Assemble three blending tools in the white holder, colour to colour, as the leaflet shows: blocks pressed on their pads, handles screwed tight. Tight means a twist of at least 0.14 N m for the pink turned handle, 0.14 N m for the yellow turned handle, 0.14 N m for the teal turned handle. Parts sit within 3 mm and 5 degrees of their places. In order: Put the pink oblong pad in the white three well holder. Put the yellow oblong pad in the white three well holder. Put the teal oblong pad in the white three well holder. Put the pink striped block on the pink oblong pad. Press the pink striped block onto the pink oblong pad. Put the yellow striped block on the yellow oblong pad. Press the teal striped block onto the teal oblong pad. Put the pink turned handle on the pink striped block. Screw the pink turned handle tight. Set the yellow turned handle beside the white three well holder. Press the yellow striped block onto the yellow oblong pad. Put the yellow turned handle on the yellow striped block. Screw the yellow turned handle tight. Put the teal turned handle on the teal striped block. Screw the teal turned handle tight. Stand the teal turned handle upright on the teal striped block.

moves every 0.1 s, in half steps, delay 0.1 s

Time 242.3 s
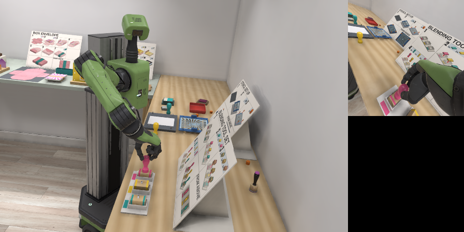C522 R490640490496599513590498544018t513529624i524562626m505562625r490543555e430568521

R499498499t501497500i500504500m500504500
R500486500t501493500i500509499m500508500r500499503
R503468503500498500500t502489500i499514499m501511500r500498506
R505448509500496500500t502492501i499510500m501509500r500497507
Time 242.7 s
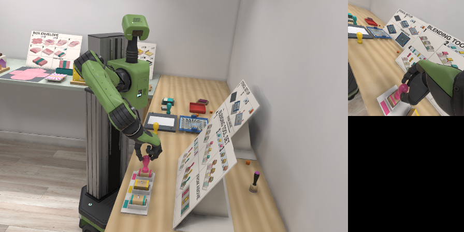C522 R490640489496599514590498543027t513525624i524566626m505567625r490543556e430567521

R512446527499490499500r500498506
R522462551496478496500t501500500r500500505
R527480568493468496500m501500500
R525488575490466496500t500501500
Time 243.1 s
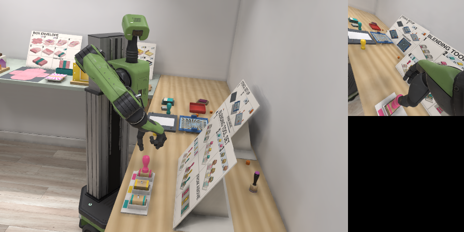C522 R493630495496599512586497551044t515517624i523577626m506576625r490540564e430562525

R523490578490466496500r500500501
R515492580490464493500
R508492578490466493500
R503496575492468494500
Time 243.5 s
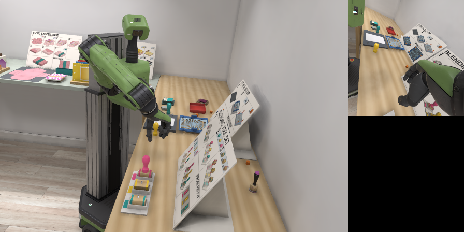C522 R498628510497600504570499571043t515518624i523577626m506576625r490540566e432554530

R499500562494474497500
R496502545496480499500
R497500525499488499500
R497500511
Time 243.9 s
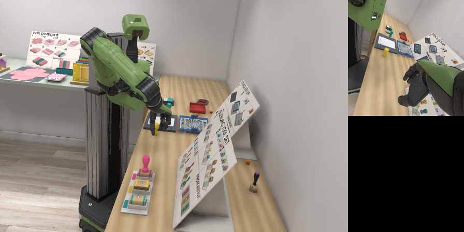C522 R498628523500600498555501583043t515518624i523577626m506576625r490540566e432548535

hold
hold
hold
B500500503
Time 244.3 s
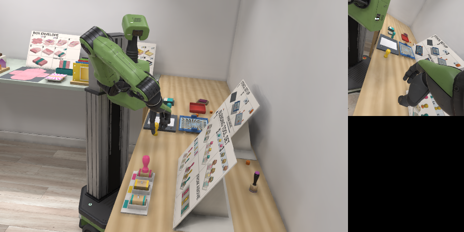C522 R498628525500600498554501584043t515518624i523577626m506576625r490540566e432548535

B500500512
B500500527
B500500541
R503502503 B500500553
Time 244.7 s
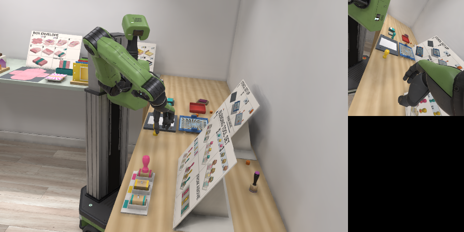C522 R503628527501600499549501587043t515518624i523577626m506576625r490540566e436548535

B500500563
R501500501 B500500571
R501498501499498499500 B500500575
B500500577
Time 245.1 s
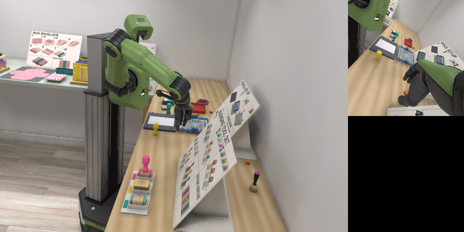C522 R527628543501600498529501596043t515518624i523577626m506576625r490540566e460548536

R501500501500500500500 B500500577
R500500500 B500500574
B500500567
B500500558
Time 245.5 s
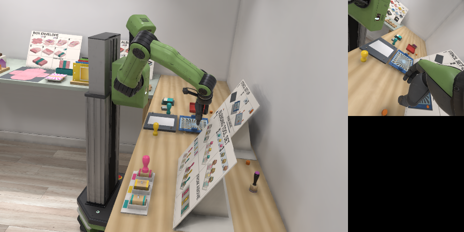C522 R546628563501600499508501600043t515518624i523577626m506576625r490540566e483548542

B500500548
B500500535
B500500521
B499500509
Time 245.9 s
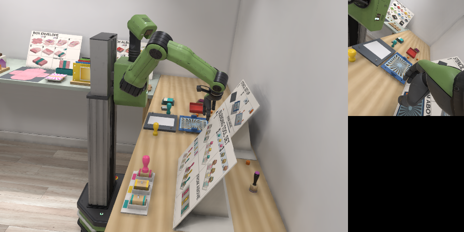C522 R554628574501600499498501600043t515518624i523577626m506576625r490540566e492548546

B492500504
B480500505
B467500509
R494496500 B455500513
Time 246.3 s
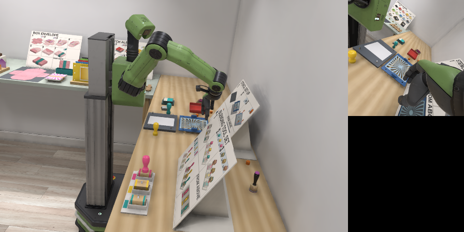C522 R550628576501600499496501600043t515518624i523577626m506576625r490540566e491548547

B446499517
B439499520
B435499520
B433499520
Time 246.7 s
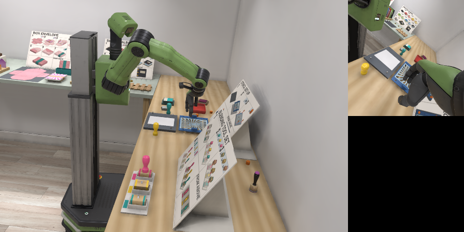C522 R530628581501600499491501600043t515518624i523577626m506576625r490540566e474548549

B435499520
B438499519
B445499517
B453499515
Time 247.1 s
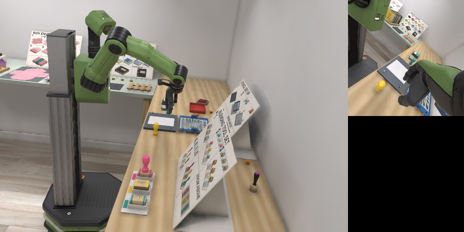C522 R506628585502600499485501599043t515518624i523577626m506576625r490540566e452548550

B465499510
B476500506
hold
hold
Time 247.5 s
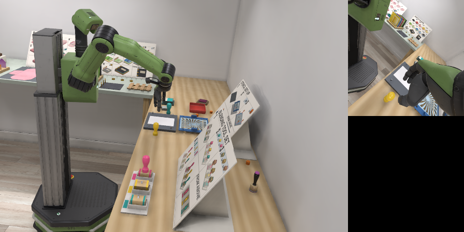C522 R494627586502600499482501598043t515518624i523577626m506576625r490540566e438548550

hold
hold
hold
hold
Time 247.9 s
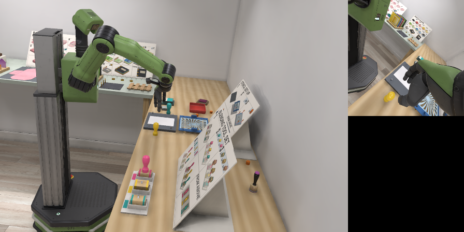C522 R495628586502600499482501598043t515518624i523577626m506576625r490540566e439548550

Rt500497501i500503501m500497499
Rt500489501i498513501m499484489
Rt500479501i495519501m499470470
Rt501475498i493524497m500472460
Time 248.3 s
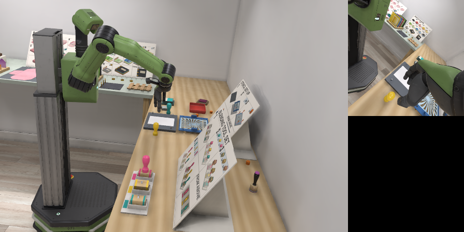C522 R495628586502600499483501598048t515511625i522585627m506565619r490540566e439548550

Rt501480497i494517497m501486465
Rm501496478
hold
Rm500499495
